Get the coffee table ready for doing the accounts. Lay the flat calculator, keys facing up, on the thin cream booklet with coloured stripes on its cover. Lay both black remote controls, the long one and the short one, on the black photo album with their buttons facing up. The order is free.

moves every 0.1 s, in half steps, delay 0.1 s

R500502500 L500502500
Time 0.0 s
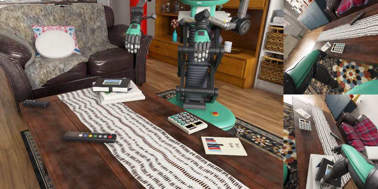C523 R491566578500600500481500402096t515488623i521606624m504606625r487607622l472604602e513493679 L570571546500600500519500598096t515512623i521394624m504394625r487393622l472396602e648541613

R492510483e497528489 L493510481500506500500e502508470
R480510453e493570470 L483506450500514500500e503518422
R469508424e481600446 L475502422500524500500e506522380
R464506407e456594428 L471498406500530500500e513512355
R462506400 L468492400500536500500e513496349
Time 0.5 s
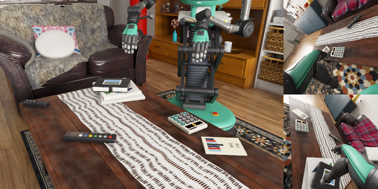C523 R487566567500600500481500402096t515488623i521606624m504606625r487607622l472604602e511505673 L566570535500600500532500595096t515512623i521394624m504394625r487393622l472396602e648544599

R461506402 L468486400501538501500e504484366
R459508406 L469484402501538501500e501472377
R458508407 L469482402501538501500e492466391
R461506405 L468478398500538503500e482464406
R462508403 L466478399500538503500e481454405
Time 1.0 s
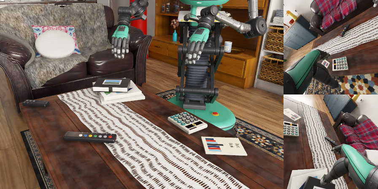C523 R475565541500600501481501402096t515488623i521606624m504606625r487607622l472604602e492518650 L558564509501600500562499579096t515512623i521394624m504394625r487393622l472396602e648539564

R462508403 L471482406500532503500e485448409
R462506403 L476488418499526501500
R465508412 L484496446499518501500
R469508422 L493504476
R480510444 L499508496
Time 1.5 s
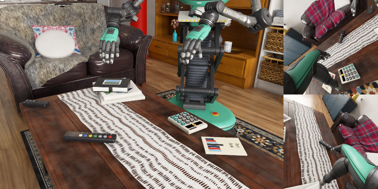C523 R465565516500600501481501402096t515488623i521606624m504606625r487607622l472604602e480520625 L551558489501600500578499562096t515512623i521394624m504394625r487393622l472396602e642528545

hold
R501510496
hold
hold
hold
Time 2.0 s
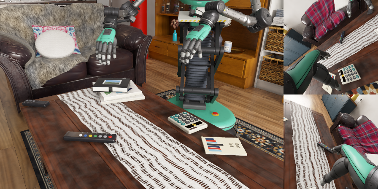C523 R463565511500600500481500402096t515488623i521606624m504606625r487607622l472604602e480520618 L551558489500600500578500562096t515512623i521394624m504394625r487393622l472396602e642528545

R501512501 L500512500
R501514501 L500514500
R501518499 L500518500
R501518499
L501514501
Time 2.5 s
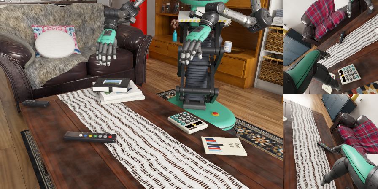C523 R463566511500600500481500402096t515488623i521606624m504606625r487607622l472604602e480521618 L551559488500600500578500562096t515512623i521394624m504394625r487393622l472396602e642528545

hold
hold
hold
R500514500 L500512500
R499524499e500514497 L501522501e499516501
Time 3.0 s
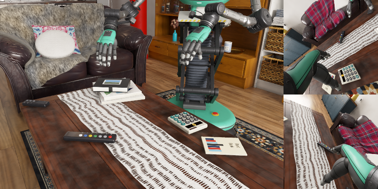C523 R463566511500600500481500402096t515488623i521606624m504606625r487607622l472604602e480521618 L551559489500600500578500562096t515512623i521394624m504394625r487393622l472396602e642528545

R499538499e499526496 L501536501503500500500e497536500
R500550500501500499500e494540497 L501550501e497554497
R501556499e493544498 L499558499e497562497
R500566500e494548500 L500566500e499566499
R500566500501500501500e494548500 L500566500e499564499
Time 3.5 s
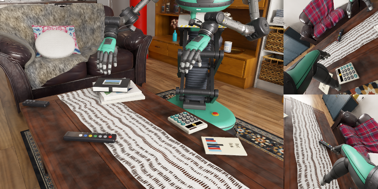C523 R463577511501600501481501402096t515488623i521606624m504606625r487607622l472604602e480528618 L551570489500600501578499562096t515512623i521394624m504394625r487393622l472396602e642538545

R501560501e494546500 L501558501e499562496
R500552500e494544500 L500552500500500500500e497560494
R499552501e496544501 L500552500e499558493
R500550500e494544500 L499550501e497558491
R500550500e494544500 L500550500e497560491
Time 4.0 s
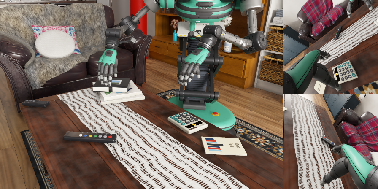C523 R463590511500600502481502402096t515488623i521606624m504606625r487607622l472604602e478541618 L551583489500600501578499562096t515512623i521394624m504394625r487393622l472396602e641555544

R500550500e494544500 L500552500e496562493
R500552500e494546500 L500552500e497562491
R500550500e494546500 L500550500e496562490
R500550500e496546501 L501550499e496562490
R500548500e497546500 L500548500e494562491
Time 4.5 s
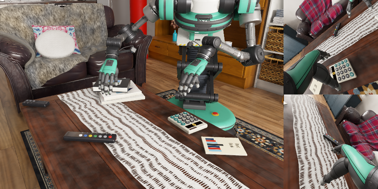C523 R463601511500600502481502402096t515488623i521606624m504606625r487607622l472604602e477553618 L551594489500600501578499562096t515512623i521394624m504394625r487393622l472396602e641571542

R501548501e497548500 L500548500e493562490
R500546500e497548500 L500546500e493564490
R500544500e499550499 L500544500e490564490
R500536497497500500500e499548499 L500534500e489562488
R500524497e500538500 L500522500497500500500e489548488
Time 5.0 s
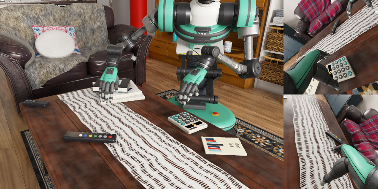C523 R463611511500600501481501402096t515488623i521606624m504606625r487607622l472604602e476566618 L551604489500600501578499562096t515512623i521394624m504394625r487393622l472396602e639588540

R500510500e500520500 L499510499e492524494
hold
L501508501
R500514500
hold
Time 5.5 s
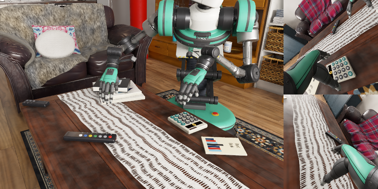C523 R463611511500600500481500402096t515488623i521606624m504606625r487607622l472604602e476571618 L551604489500600500578500562096t515512623i521394624m504394625r487393622l472396602e637594538

hold
Lt500503499i500496498m500499499
Lt499510495i500489494m500492496r500496498l500498499
Lt499517490i500483490m500488493r500492495l499493495
Lt502520487i500478485m500481487r500483489l499487490
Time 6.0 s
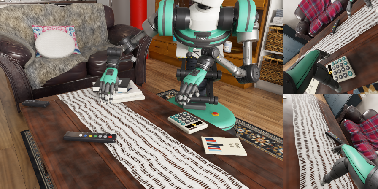C523 R463611510500600500481500402096t515488623i521606624m504606625r487607622l472604602e476571618 L551604489500600500578500562096t515519620i521390623m504389623r487391621l472395602e638594538

Lt500515488i500483486m500487489r500481486l499485487
Lt502509492i500491491m500491492l498486486
Lt499503496i500496495m500494495r500493494
Lt498501499r500497497
L499514499t499498501i500505503m500501502r500502502l500500501
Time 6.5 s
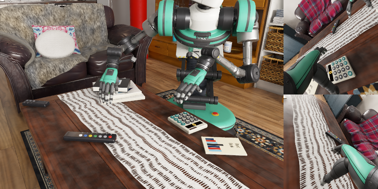C523 R463611511500600500481500402096t515488623i521606624m504606625r487607622l472604602e476571618 L551604489500600500578500562096t515536607i521371608m504372609r487371606l470378587e638594538

L493534487499506501500t500497502i500502501m500500501r500504503e517492483
L489558474500514503500t501492505i500506503m500503501e530482465
L491572467500516503500t500497503i500502502m500503502e527484471
L492572472500516503500t500496503m500503502
L496550484t500502499i500498499m500500501
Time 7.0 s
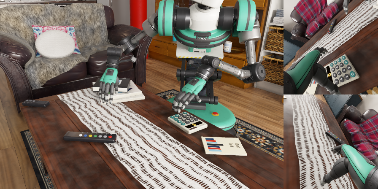C523 R463611510500600500481500402096t515488623i521606624m504606625r487607622l472604602e476571618 L550615483499600500584501555096t515531611i521375611m504374611r487374608l470379588e642592534

L499524493t500499501i500501500m500501500
L500512500499500501500t500492505i500505502m500503501
Lt500499500i500499500m500500501
L500512500t500497502i500501501m500501501
L501526501t500505497i500498499m500499500
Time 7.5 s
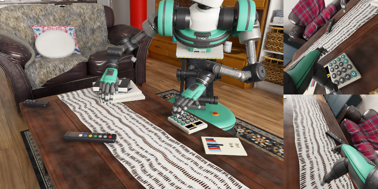C523 R463611510500600500481500402096t515488623i521606624m504606625r487607622l472604602e476571618 L549618482499600499585502552096t515528613i521376611m504375613r487374608l470379588e643592534

L503544503
L503550503i500499500m500499500
L500546500
L500540500
L499534501
